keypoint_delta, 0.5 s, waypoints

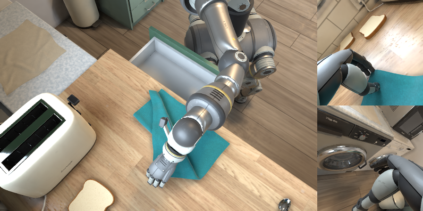R -158 786 932, 0 100 0, -100 0 -9, 81, tips 13 -10 103, 18 89 104, 3 89 105, -11 90 102, -24 88 86. L -30 771 146, -1 100 -2, 70 2 71, 24, tips 12 -22 104, 18 -58 105, 4 -58 105, -11 -58 102, -23 -60 92. Camera 1696, -3 90 43, 100 4 0

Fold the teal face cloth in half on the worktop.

R499500500501500500501500500 L500502500483499483517501517t503466487i499520493m500512497r500508500l500507500
